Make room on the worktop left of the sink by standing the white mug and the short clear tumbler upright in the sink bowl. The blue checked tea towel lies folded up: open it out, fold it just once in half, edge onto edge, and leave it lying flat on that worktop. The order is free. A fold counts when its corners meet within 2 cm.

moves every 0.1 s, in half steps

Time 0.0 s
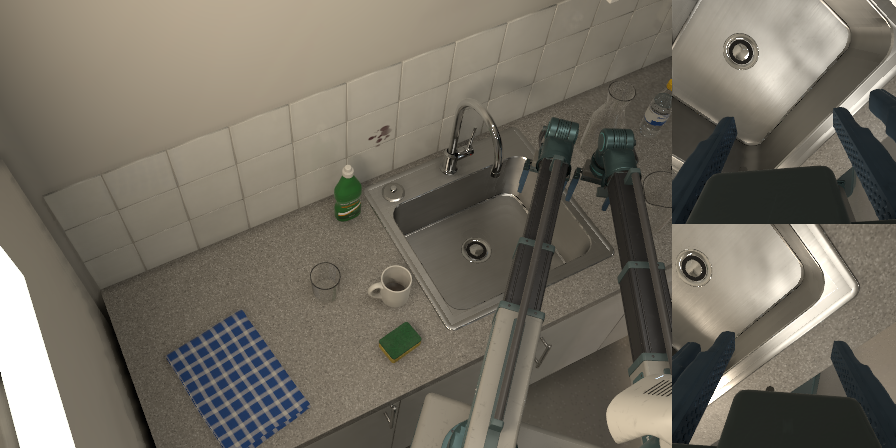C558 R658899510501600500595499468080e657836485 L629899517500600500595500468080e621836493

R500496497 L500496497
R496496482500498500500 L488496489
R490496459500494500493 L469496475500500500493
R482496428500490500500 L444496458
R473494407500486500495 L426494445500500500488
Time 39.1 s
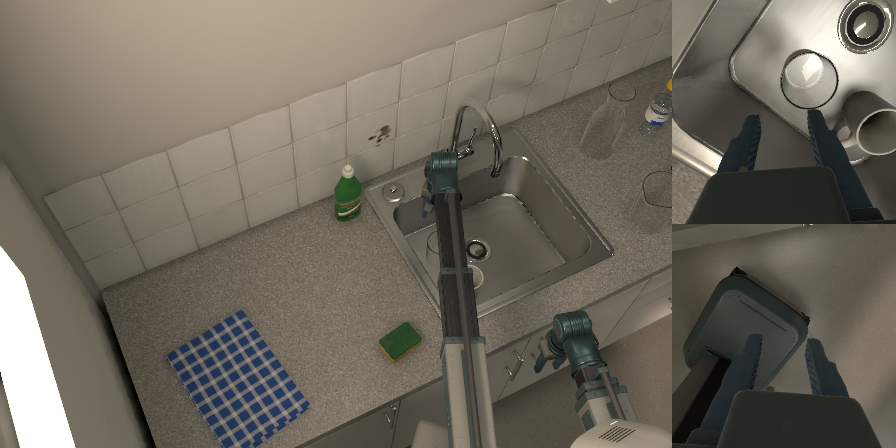C558 R629942417500600500598500519036e634880392 L567942528500600500595500468038e567880502

R501480498e500482500 L500478497e500482500
hold
hold
hold
hold
L483496483500496500500
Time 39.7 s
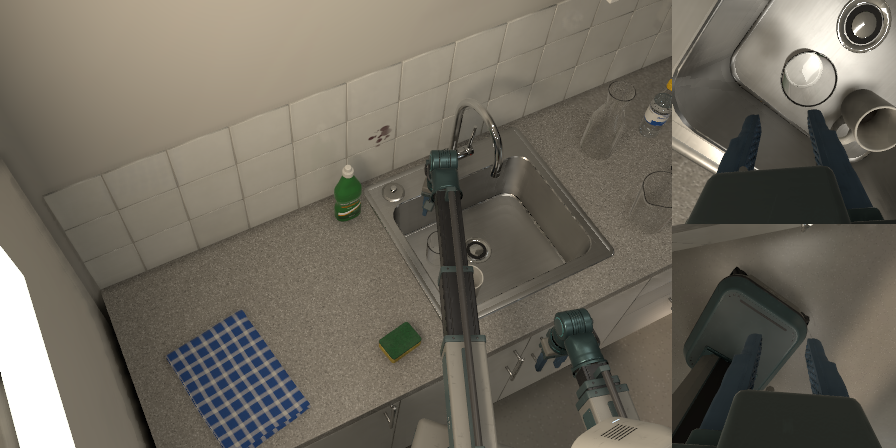C558 R629940417500600500598500519036e634878392 L567940527500600500595500468038e567878502

L462496463500490500500
L442496444500486500500
L431496431500484500500
L424496428500482500500
L421496431500480500504
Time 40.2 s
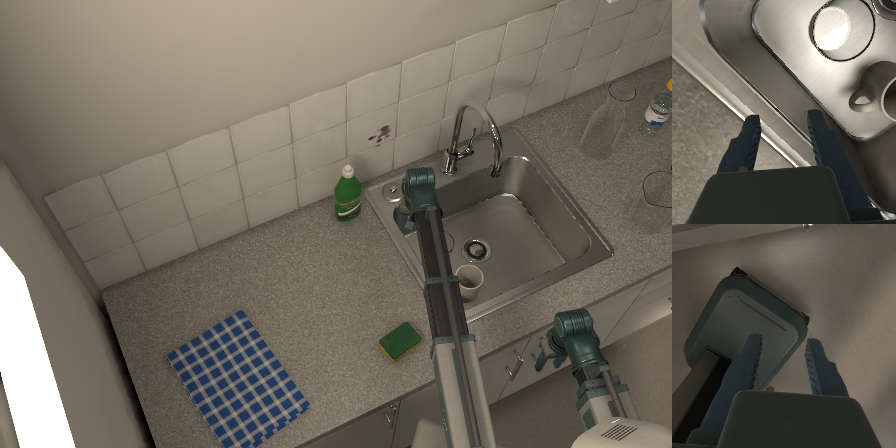C558 R629940417500600500598500519036e634878392 L550940512500600500598500481038e554878489

L421496431500480500500
L422496430500480500500
L422496424502482501500
L420496423500482503500
L419496425499482502500
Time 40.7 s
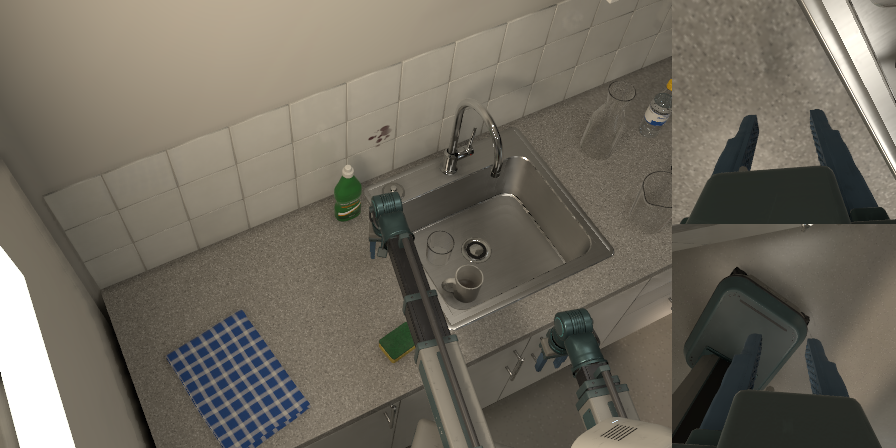C558 R629940417500600500598500519036e634878392 L528940493500600500600500499042e537878470

L418496429500480500500
L425496434500482500500
L455496456499488502503
L486496482499496502500
hold
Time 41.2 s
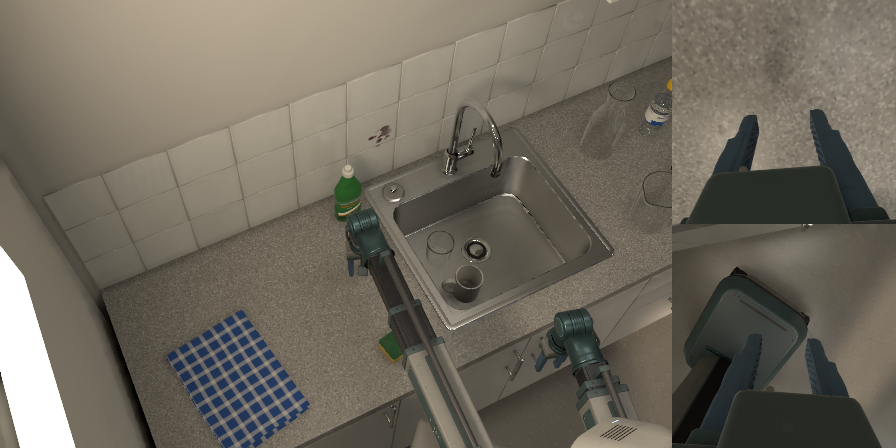C558 R629940417500600500598500519036e634878392 L516940483500600500600500509042e525878459

hold
L501496498500500500503
L501496498500500500496
hold
hold
L481496482500496500500
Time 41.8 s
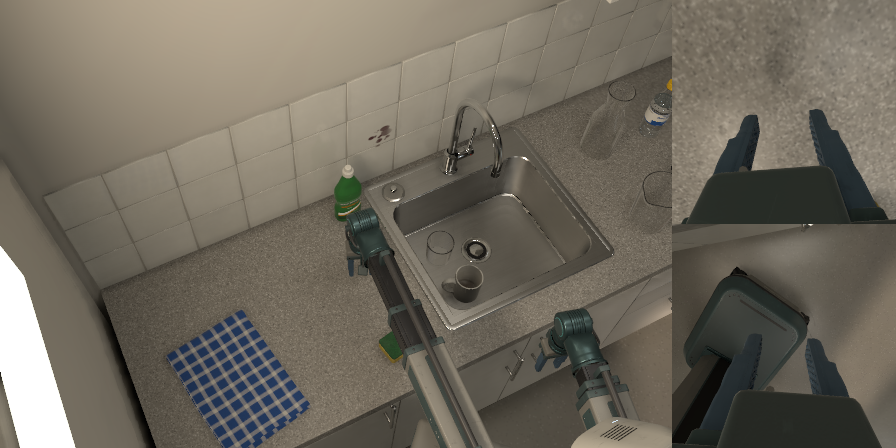C558 R629940417500600500598500519036e634878392 L516940483500600500600500509041e525878459

L460496464500492500503
L441496448500486500500
L448496453500486500500
L471496472
hold
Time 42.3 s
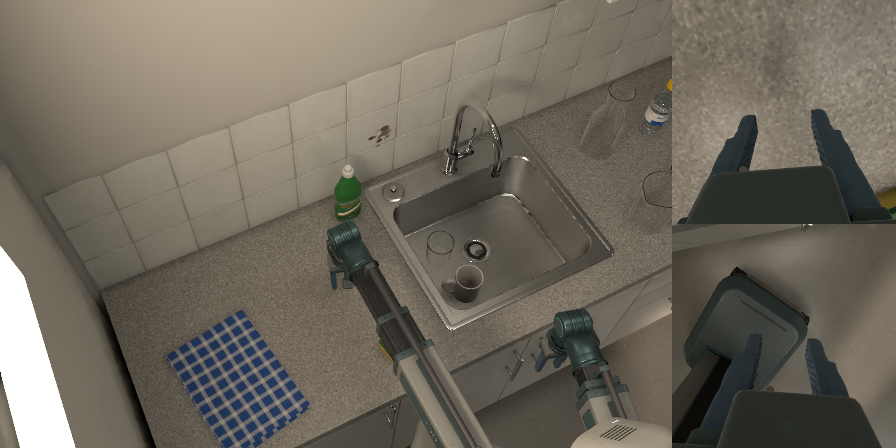C558 R629940417500600500598500519036e634878392 L504940473501600500598499518044e516878451

R501498498
hold
hold
hold
L486496482500496500500
L467496464500492500500
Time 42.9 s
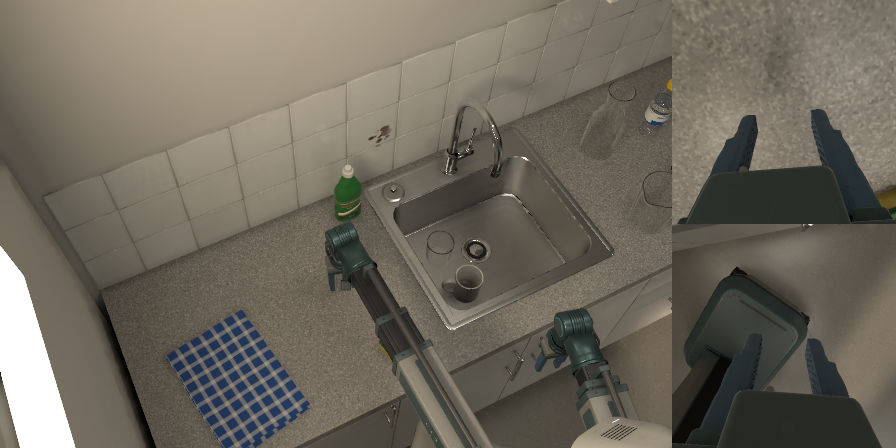C558 R629940417500600500598500519036e634878392 L503940473500600500598500519044e515878450

L446496444502486501500
L435496433502484501500
L428496426500482500500
L426496425500482500500
L425498426499482502500
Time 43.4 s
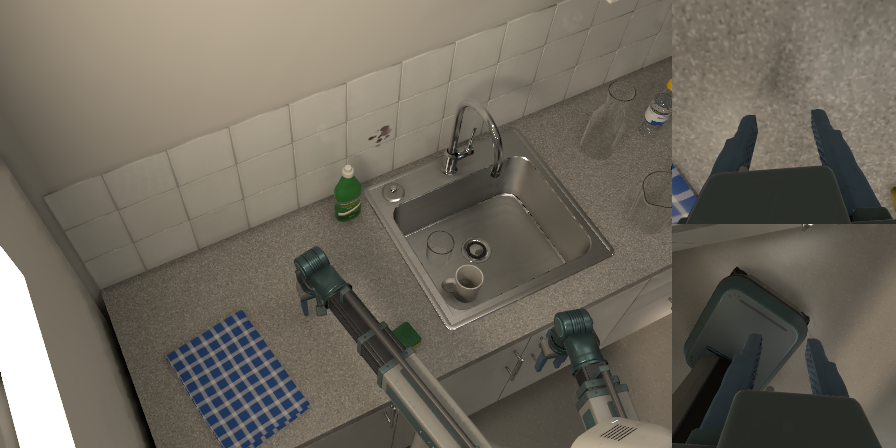C558 R629940417500600500598500519036e634878392 L484940454500600501594499535044e501878435

L425496429499482502500
L429496437499484502500
L458496460499490502500
L484496484
hold
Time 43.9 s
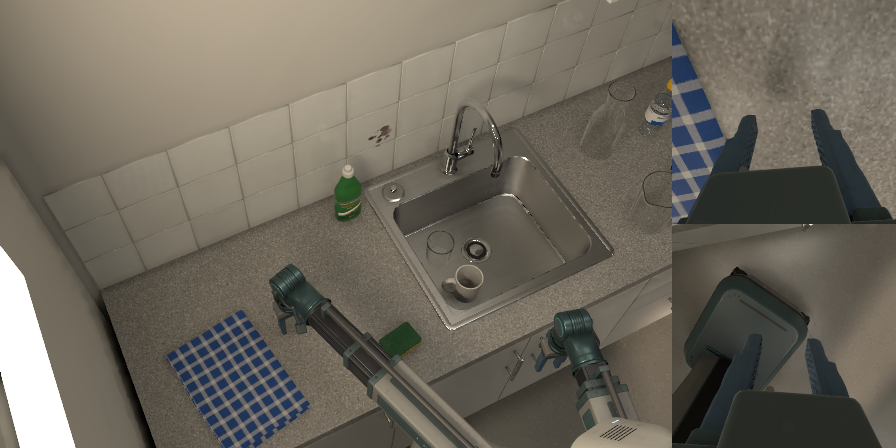C558 R629940417500600500598500519036e634878392 L472940444500600500590500543044e490878425

L503496500500500500500
hold
L500496497
L488496486500496500500
L473496473500492500500
L458496460500490500500
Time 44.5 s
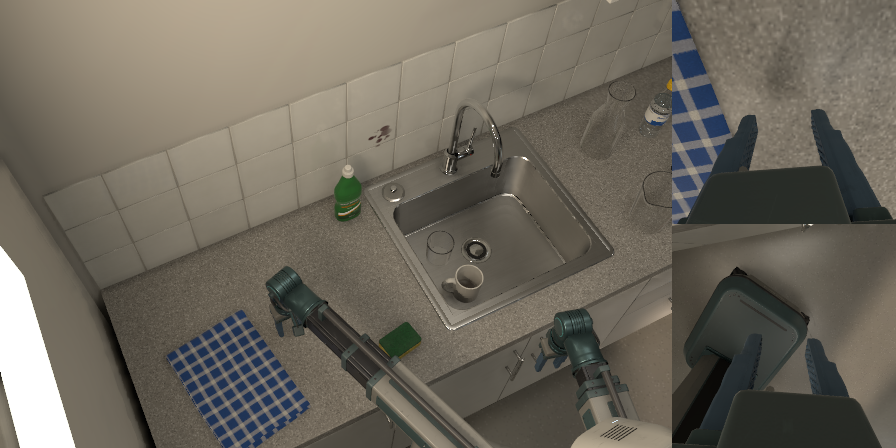C558 R629940417500600500598500519036e634878392 L469940441500600500589500546044e487878423

L448496453500488500500
L443496449500486500500
L445496450502484501500
L454496457502488501500
L468496469499492502500
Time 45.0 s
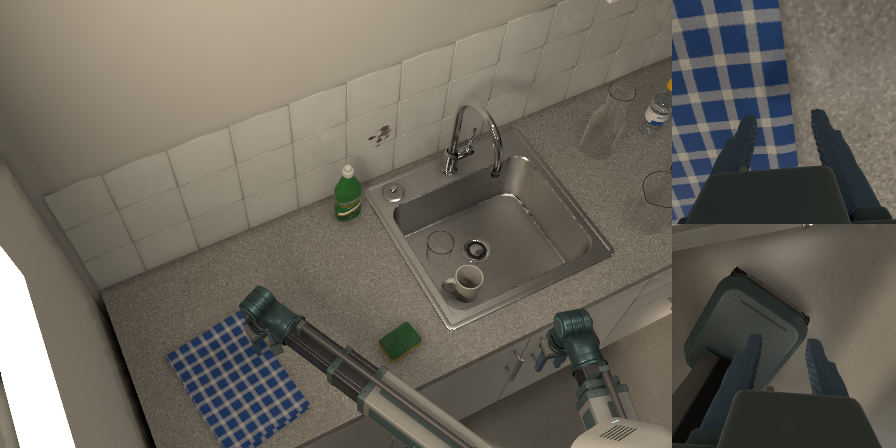C558 R629940417500600500598500519036e634878392 L455940429500600501583499556044e476878413

L483496483
L496496492500498500500
hold
L503496500
R501500498 L503498500
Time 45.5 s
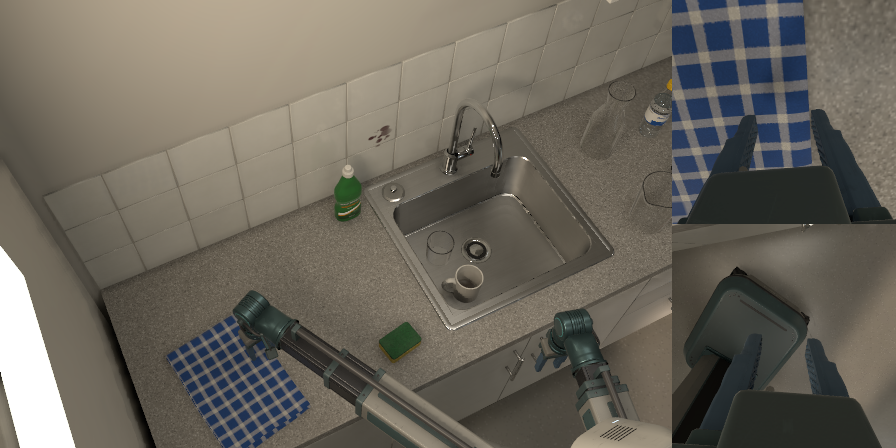C558 R629940417500600500598500519036e634878392 L453940427500600500582499558044e473878412

R501508498e500510500 L503508500e500510503
R501524498e500526500 L503522500e502526501
R501536498e500538500 L501534498e500538503
R501536498e500538500 L501536498e500538500
R503524500e500526500 L501524498e500526500
